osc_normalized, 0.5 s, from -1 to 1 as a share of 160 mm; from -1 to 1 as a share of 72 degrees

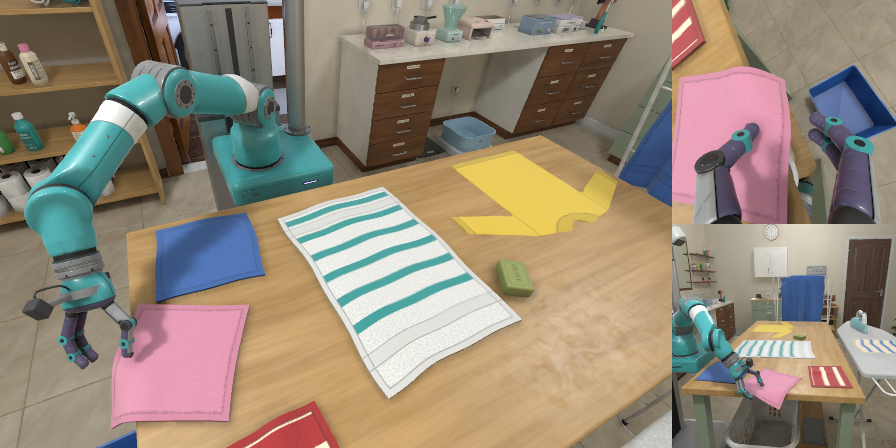R 558 -376 26, 61 -1 -79, -35 -90 -26, 50, tips 0 -33 122, 10 32 123, -10 32 123. Camera 937 -197 542, -66 35 -67, 43 90 5

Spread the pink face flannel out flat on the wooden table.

[-0.015, 0.028, -0.080, 0.201, -0.087, -0.031, 0.06, 0.000, 0.000, 0.000, 0.000, 0.000, 0.000, 0.000, 0.000, 0.000]
